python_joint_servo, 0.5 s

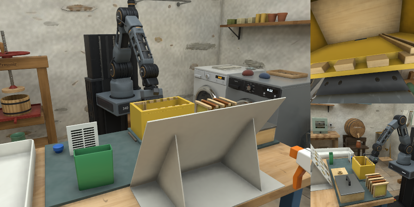R joints 7 18 126 -3 23 9, 455 -50 86, 22 -5 -97, -21 -98 0, 49. Torso joints 492. Base. Camera 1306 -671 441, -77 57 -29, 60 80 -1
arm.servo_j([0.116, 0.313, 2.207, -0.060, 0.397, 0.151])
arm.gripper.move(0.049)
torso.move(0.492)
base.move(0.000, 0.000, 0.000)

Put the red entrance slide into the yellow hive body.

arm.servo_j([0.116, 0.313, 2.208, -0.059, 0.396, 0.150])
arm.gripper.move(0.060)
